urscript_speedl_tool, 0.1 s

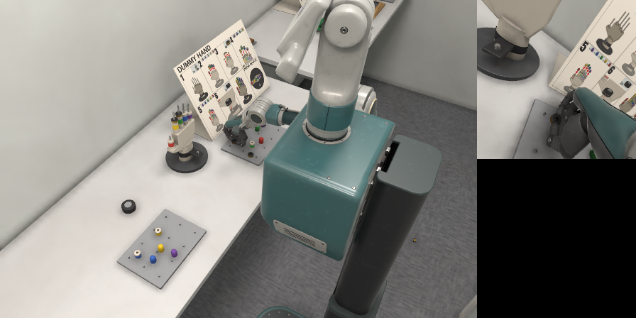R -13 1043 1105, 0 100 0, -74 0 67, 7, tips 18 30 106, 18 62 108, 6 44 68, -10 40 61, -21 40 55. Base. Camera 1809, 0 71 70, 100 0 0

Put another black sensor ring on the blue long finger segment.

speedl(in_tool([0.001, 0.000, -0.020, 0.00, 0.00, 0.00]), a=5)
rq_move(246)
set_thumb([0.000, 0.000, 0.000])
set_index([0.000, 0.000, 0.000])
set_middle([0.000, 0.000, 0.000])
set_ring([0.000, 0.000, 0.000])
set_little([0.000, 0.000, 0.000])
set_base([0.000, 0.000, 0.00])
